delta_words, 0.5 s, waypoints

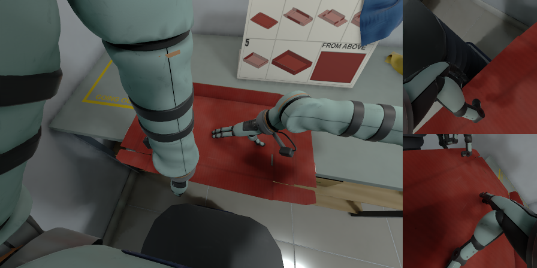R 98 462 210, 1 100 1, -97 0 24, 81, tips 13 -32 88, 22 122 80, 3 126 89. L -73 457 105, 9 87 48, 17 -49 85, 27, tips 13 -12 91, 13 -67 91, 3 -36 52. Base. Head 12 48. Camera 1237, -5 89 46, 100 5 0

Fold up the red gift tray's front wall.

R right 1 down 11 tipnear 1 close 1t500501501i500501500m499488510 L right 4 down 1 away 16 tipaway 0t500500500i500499500m500500500 B500500500 E499500
